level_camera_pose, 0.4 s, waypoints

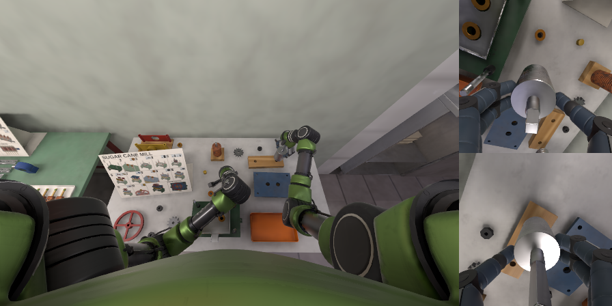R 309 794 473, 0 100 0, 59 0 -80, 48, tips 0 -32 144, 12 33 146, -12 33 147. L -13 719 253, -4 99 15, -36 -16 92, 49, tips 0 32 145, 12 -33 146, -12 -34 146. Base. Head 0 60. Camera 954, 0 87 50, 100 0 0
R577698368500600500559500420048t500500500i500500500m500500500 L497680313496599515464484592049t500500500i500500500m500500500 B500500500 E500500

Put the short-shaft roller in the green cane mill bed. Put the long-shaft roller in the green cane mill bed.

R577698368500600500559500420033t500534487i500471492m500471491 L490680287500600505470495595034t500467488i500530491m500530491
